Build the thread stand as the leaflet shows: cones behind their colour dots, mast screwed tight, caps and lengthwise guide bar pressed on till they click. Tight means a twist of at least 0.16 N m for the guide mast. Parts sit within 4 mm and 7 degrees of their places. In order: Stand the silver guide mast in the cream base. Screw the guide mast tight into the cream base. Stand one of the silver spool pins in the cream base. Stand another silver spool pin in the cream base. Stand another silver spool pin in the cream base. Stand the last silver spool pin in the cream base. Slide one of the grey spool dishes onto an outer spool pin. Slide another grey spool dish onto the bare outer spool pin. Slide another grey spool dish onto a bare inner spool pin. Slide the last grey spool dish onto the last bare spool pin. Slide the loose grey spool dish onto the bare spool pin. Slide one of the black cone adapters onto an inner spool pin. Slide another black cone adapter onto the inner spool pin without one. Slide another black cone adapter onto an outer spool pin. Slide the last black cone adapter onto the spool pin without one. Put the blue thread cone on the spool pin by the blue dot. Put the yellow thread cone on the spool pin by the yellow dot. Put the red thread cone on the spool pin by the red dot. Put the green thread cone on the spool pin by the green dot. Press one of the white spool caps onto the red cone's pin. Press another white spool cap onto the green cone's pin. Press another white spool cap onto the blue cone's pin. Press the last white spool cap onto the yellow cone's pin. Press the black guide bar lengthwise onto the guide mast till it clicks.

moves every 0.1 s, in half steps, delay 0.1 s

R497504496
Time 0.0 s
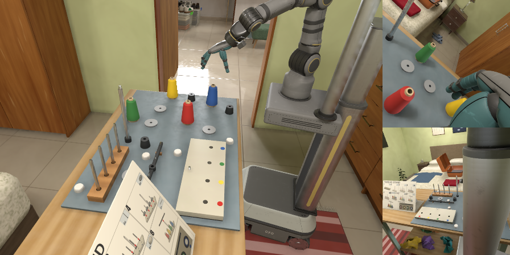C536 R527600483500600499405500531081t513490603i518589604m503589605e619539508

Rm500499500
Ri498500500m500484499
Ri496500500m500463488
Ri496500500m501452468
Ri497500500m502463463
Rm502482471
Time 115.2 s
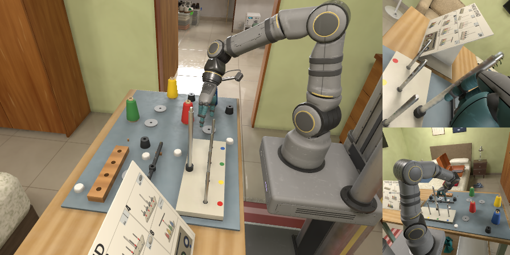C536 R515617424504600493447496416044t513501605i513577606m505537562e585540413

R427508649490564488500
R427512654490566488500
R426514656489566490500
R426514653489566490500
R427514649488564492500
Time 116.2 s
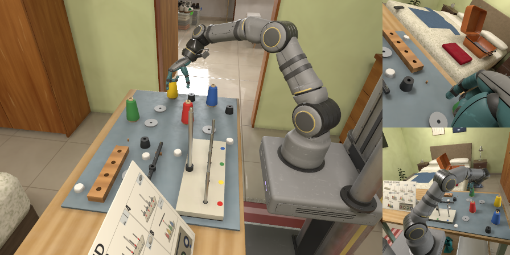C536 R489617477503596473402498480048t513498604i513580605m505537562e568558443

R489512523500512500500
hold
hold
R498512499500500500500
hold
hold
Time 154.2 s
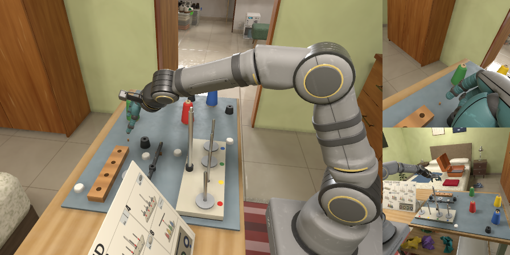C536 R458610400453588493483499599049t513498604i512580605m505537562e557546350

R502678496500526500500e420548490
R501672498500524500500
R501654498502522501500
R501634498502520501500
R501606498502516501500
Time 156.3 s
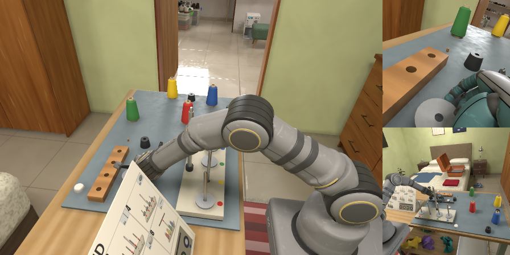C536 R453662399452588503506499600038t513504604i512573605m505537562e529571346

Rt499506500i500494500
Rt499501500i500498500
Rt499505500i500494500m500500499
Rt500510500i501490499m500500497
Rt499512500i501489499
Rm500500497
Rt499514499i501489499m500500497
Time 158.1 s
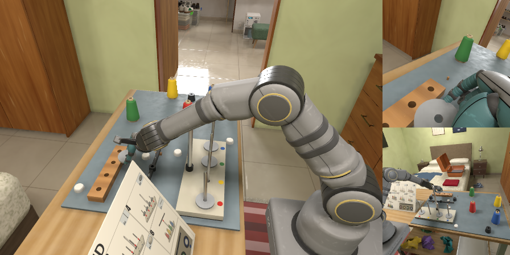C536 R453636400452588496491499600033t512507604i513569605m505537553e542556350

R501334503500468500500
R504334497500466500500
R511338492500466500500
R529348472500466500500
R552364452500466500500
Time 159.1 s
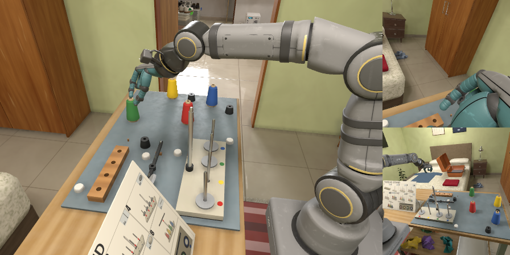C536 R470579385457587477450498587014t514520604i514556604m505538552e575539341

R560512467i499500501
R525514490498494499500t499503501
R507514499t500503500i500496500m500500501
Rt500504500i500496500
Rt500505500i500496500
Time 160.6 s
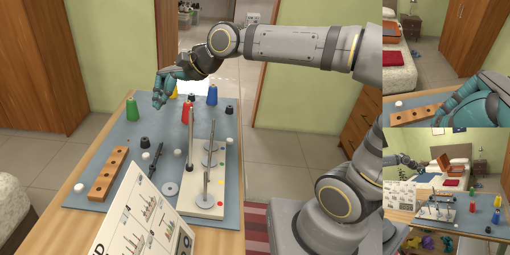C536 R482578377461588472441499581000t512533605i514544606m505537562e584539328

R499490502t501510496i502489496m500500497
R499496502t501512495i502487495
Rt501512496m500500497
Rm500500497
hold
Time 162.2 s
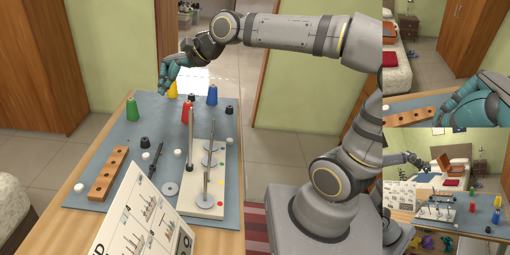C536 R485575392461588472441499581000t511536605i514543605m505537559e586539343

Ri502488496m500500497 B500436500
Rt502509497i502491497 B500433500
Rt502506498i501495498m500500499 B500432500
Rt502502499i500501500m500500503 B500433500
Ri499500500m500500505 B500436501
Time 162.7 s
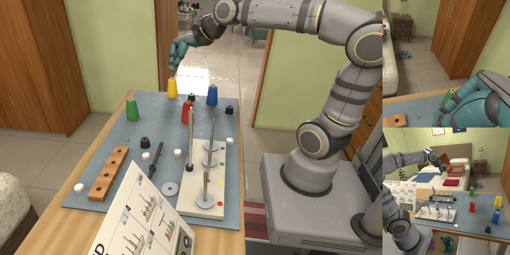C536 R489574427461588472441499581000t511535605i515542605m505537555e591539378

R498512499m500500505 B500440501
Rt502509497i501494498 B499446500
Rt502514496i502488496m500500499 B499454500
Rm500500497 B500464500
Ri502489496 B500474500
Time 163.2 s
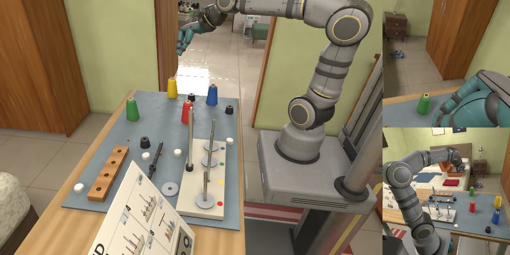C536 R493574457461588472441499581000t512535605i514542605m505537560e595539408

Rt502508497i501493497m500500497 B500484500
Rt502507498i501494498
Rt502504499i500497499m500500501
Rt502502499i500501500m500500503
Rt502505498i500498499m500500504
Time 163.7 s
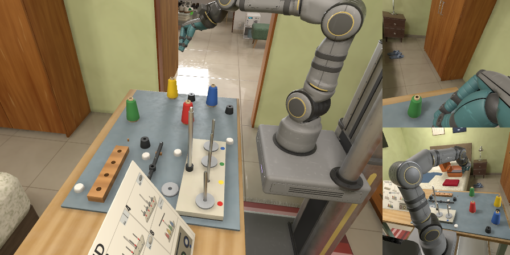C536 R494574464461588472441499581000t511534605i514542605m505537556e596539415

Rt502506498m500500503
Rt502505499
Rt502504499i500501500m500500501
Rt502504499m500500501
Ri500501500m500500501
Rm500500501
Rm500500501
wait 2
R499504502
R497508496500496500500t501500500i499504501
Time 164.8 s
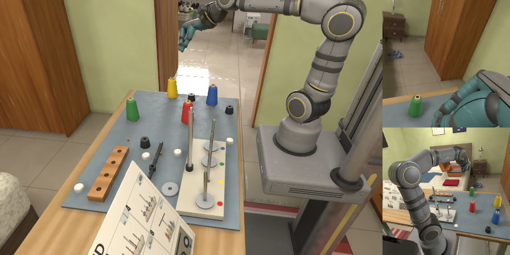C536 R494574464461588472441499581000t511533605i514542605m505536562e596539415

R497520488500488500500t501486502i498518503
R494538475500478500500t501471501i498532502
R491554460500466500500t501467499i499533500
R489570446500454500500i500526498
R486584433500442500500i500516497
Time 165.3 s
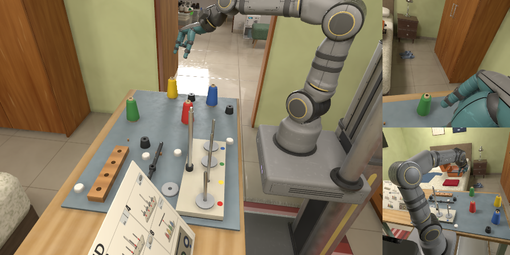C536 R493578460464588468431499573034t513506606i513569608m505536562e596539416

R483596425500434500500
R482600418500430500500i500506498
R481602415500428500500i500504498
R481602415500428500500i500504498
R481604415500428500500i500504498
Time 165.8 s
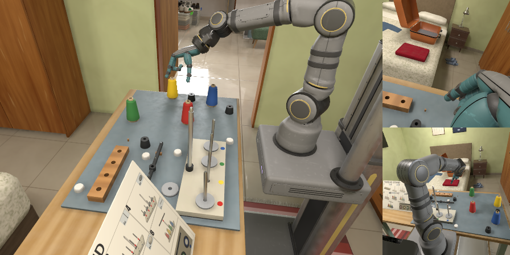C536 R491594444482588456407499536046t513498605i513577607m505536562e593538422

R480604413498428499500i500504498
R480604413497428501500i500503498
R481602411497428501500i500503498
R481602411499428502500i500503498
R481602411499428502500i500504498
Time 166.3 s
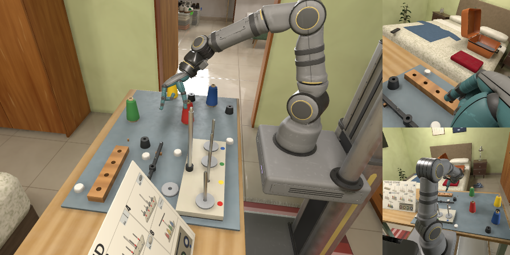C536 R488612426506588452401500487046t513498605i513577607m505536562e580541432

R483604412500428500500i500504498
R483604412500428500500i500504498
R484604410500428500500i500504498
R482604409499428502500i500503498
R482602409499428502500i500503498
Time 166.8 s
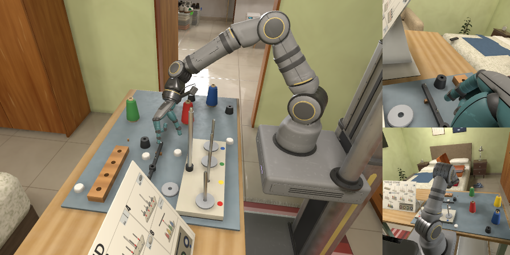C536 R485630409528588461419500441046t513498605i513577607m505536562e561551441

R483602412500430500500i500503498
R487596418500436500500i500504498
R489588428500444500500i500504498
R491572440500454500500i500504498
R493558454499464502500i500504498
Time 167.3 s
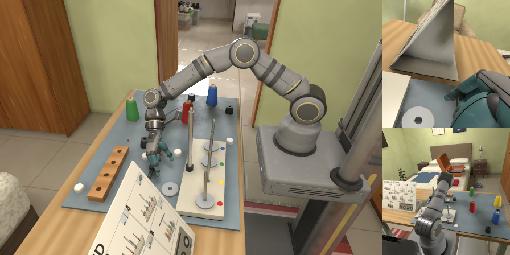C536 R482647393543587477453499412046t513498605i513577607m505536562e542570439

R495542469499476502500i500504498
Ri500504498
Ri500503498
R501514498i500503498
Ri500503498
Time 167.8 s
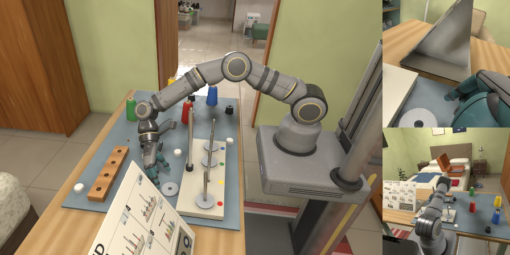C536 R482652388545588482465499406046t513498605i513577607m505536562e536579434

Ri500504498
Ri500504498
Ri500504498
Ri500504498
R501510503i500503498
Ri500503498
Ri500503498
R502510501i500504498
Ri500504498
Ri500504498
Ri500504498
Ri500504498
R499516502i500504498
R499520502i500503498
R502520501i500503498
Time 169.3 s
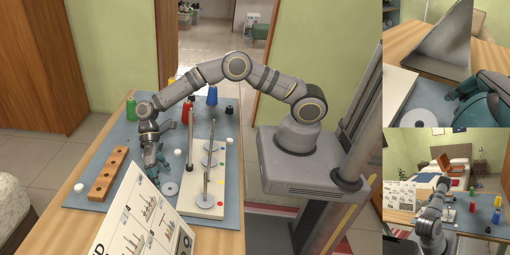C536 R482652388545588482465499406046t513498605i513577607m505536562e536579434

Ri500503498
R502514501i500504498
Ri500504498
Ri500504498
Ri500504498
R502512501i500503498
R508520497i500503498
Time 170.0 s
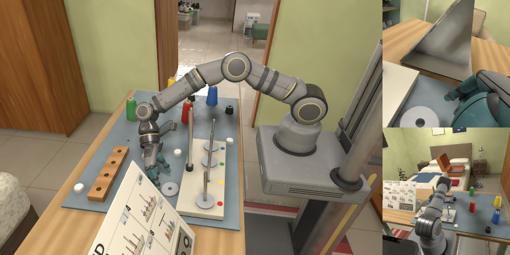C536 R482653388545588482465499406046t513498605i513577607m505536562e536579434

R516532494i500503498
R524544492i500504498
R529552492502500501500t500502500i500506498
R523552493t500504500i500504498
R514546498t500504500i500503498
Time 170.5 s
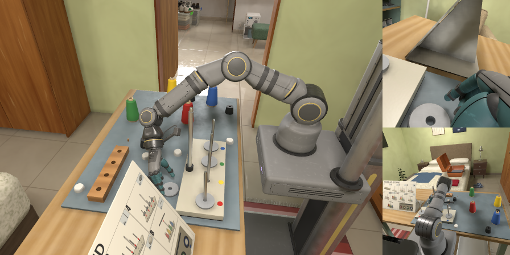C536 R485659387545588483465499406046t513499605i513578607m505536562e536579435

R506534501t500504500i500503499
R502524501t500504500
Rt500504500i500503498
Ri500508498
Rt499504500
Rt499505500
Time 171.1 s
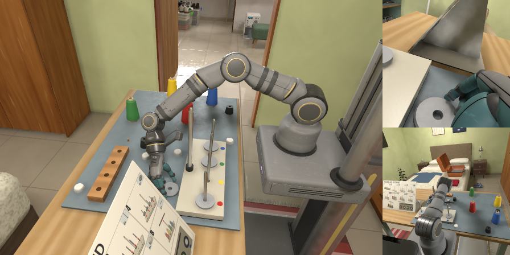C536 R487662387544588483465500406042t514503604i513578607m505536562e536580435

R500514500498500499500
hold
Rt499505500
Rt499501500i500501500
Rt499505500i500496501m500500499
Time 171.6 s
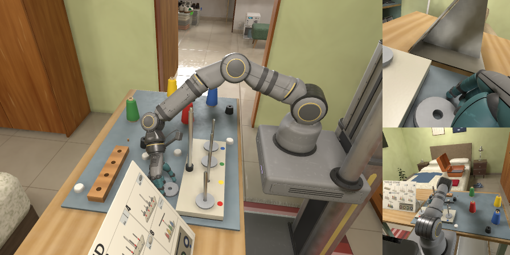C536 R486662387545588483465500406044t514504604i513584606m505536562e536580435

Rt499510500i500492502m500500497
R503514499t499512500i500490502
Ri500492501m500500497
Rt498508500i500494501m500500497
Rt498507500i500494500
Ri500493500m500500497
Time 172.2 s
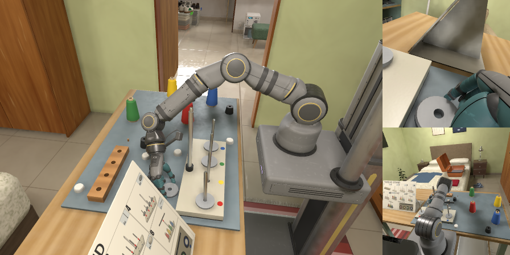C536 R487662386545588483465499406032t515512605i513576607m505537558e536580435

Ri500494500
Rt499508499i500494500m500500498
Ri500493500m500500498
hold
Rt499508499i500492500m500501498
hold
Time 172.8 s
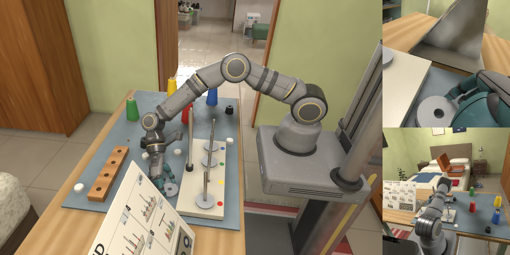C536 R487662386545588483465499406031t515513605i513575607m505537554e536580435

hold
R500498500t499509499i500491500
R500478500
R502446501
R503416504t499508498i501492499
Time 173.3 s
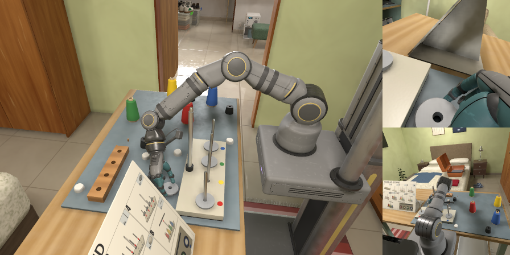C536 R487659386545588483465500406027t514516605i513572606m505538553e536579435

R509388504
R513366506
R519352507
R524344510
R531342510
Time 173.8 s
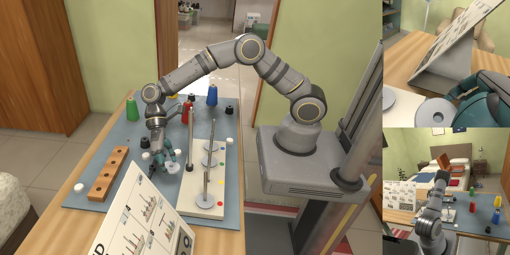C536 R489634387544588483465499406027t513516604i513572606m505538553e544566435

R534344512
R537348511
R535354510
R532372511
R526392510
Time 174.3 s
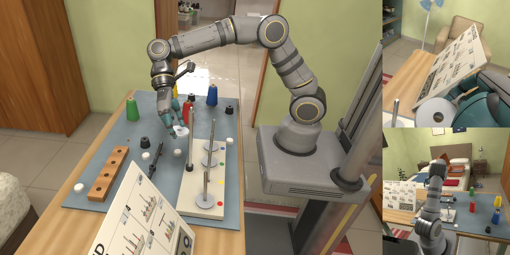C536 R495601389544588483465499406027t513516604i513572606m505538553e556552434

R521420508
R514446507
R509472504
hold
hold
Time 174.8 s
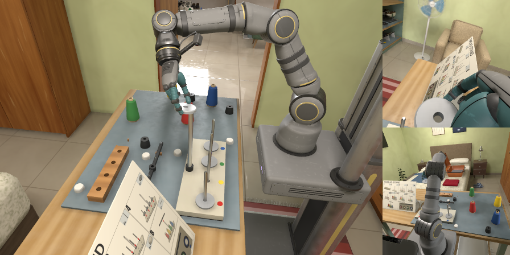C536 R498586390545588483465499406027t513516604i513572606m505538553e562548432

hold
hold
hold
B500502500
B500510500
B500520500
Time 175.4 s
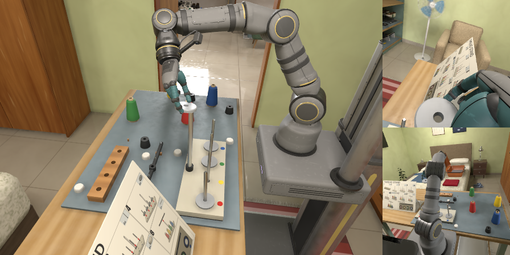C536 R499585390545588483465499406027t513516604i513572606m505538553e562548432

B499531500
B499541500
B499550500
B500556500
B499562499
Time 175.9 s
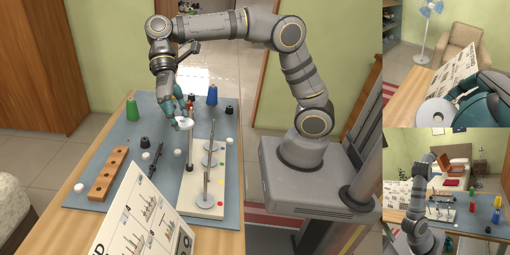C536 R496585369545588483465499406027t513516604i513572606m505538553e560548414

B499566499
B499568500
B499567500
B499566500
B499563500
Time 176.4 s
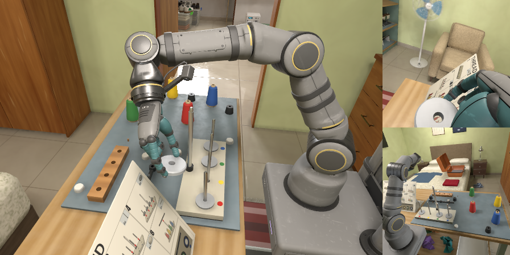C536 R492585334545588483465499406027t513516604i513572606m505538553e556548379

B500557500
B500550499
B499542499
B499533500
B500523500
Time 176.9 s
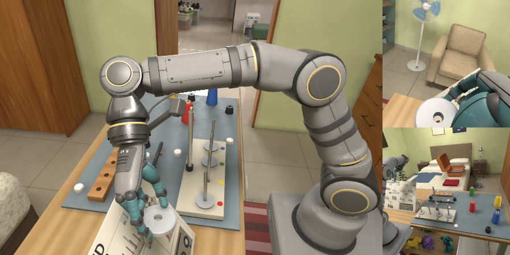C536 R489587307545588483465500406027t513516604i513572606m505538553e553548351

B500512500
hold
hold
hold
hold
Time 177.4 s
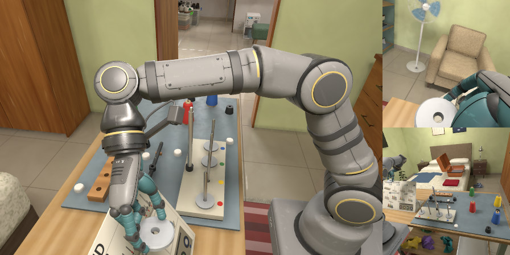C536 R488586303545588483465499406027t513516604i513572606m505538553e552548344

R506510516500508500500
R512522535500516500500
R519530561500526500500
R528538580500536500500
R536544604500548500500
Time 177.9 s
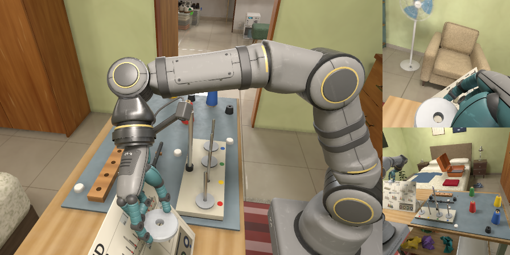C536 R490587308543588479457499410027t513516604i513572606m505538553e556546345

R542550623500558500500
R548556635500564500500
R552558641500566500500
R552560643500568500500
R553558646501568498500
